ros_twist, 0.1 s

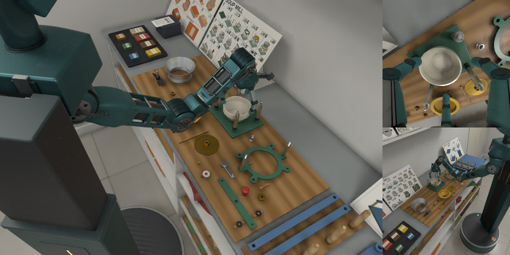R 450 -430 123, 0 0 -100, -92 38 -1, 113, tips 0 -64 153, 56 32 153, -56 33 153. Base. Camera -348 -338 864, 65 8 -76, 13 -99 0

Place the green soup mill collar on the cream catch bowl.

twist: {linear: {x: -0.131, y: -0.075, z: 0.104}, angular: {x: 0.03, y: 0.00, z: 0.30}}
gripper: {position: 0.096}
thumb: {thumb_x: 0.000, thumb_y: 0.016, thumb_z: 0.000}
index: {index_x: -0.034, index_y: -0.020, index_z: 0.000}
middle: {middle_x: 0.034, middle_y: -0.020, middle_z: 0.000}
cmd_vel: {linear: {x: 0.000, y: 0.000}, angular: {z: 0.00}}
